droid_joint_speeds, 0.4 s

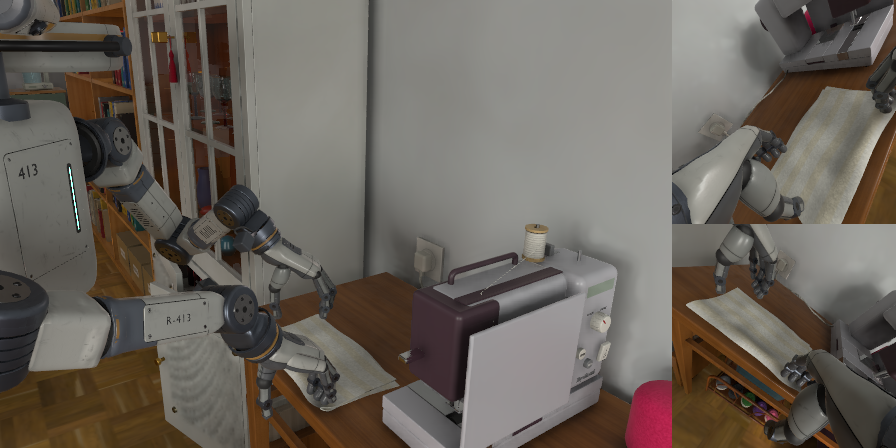R joints 77 33 -102 98 62 -36 29, 446 7 18, -5 6 -100, 65 76 2, 64, tips 15 7 124, 21 86 126, 4 87 125, -13 87 122, -27 88 109. L joints 9 33 -17 130 11 -98 45, 404 210 53, 0 1 -100, -96 -29 0, 66, tips 15 -6 124, 21 -87 125, 4 -87 125, -13 -88 122, -27 -88 109. Torso joints 492. Camera 651 -641 512, -20 93 -32, 98 21 0

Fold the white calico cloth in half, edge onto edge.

[0.04, 0.01, 0.01, 0.02, 0.06, -0.03, -0.04, 0.33, 0.000, 0.000, 0.000, 0.000, 0.000, 0.000, 0.000, 0.000, 0.000, 0.000, 0.000, 0.000, 0.000, 0.000, 0.000, 0.32, 0.12, 0.03, -0.38, 0.52, 0.33, -0.50, 0.31, 0.000, 0.000, 0.000, 0.000, 0.000, 0.000, 0.000, 0.000, 0.000, 0.000, 0.000, 0.000, 0.000, 0.000, 0.000, 0.001]
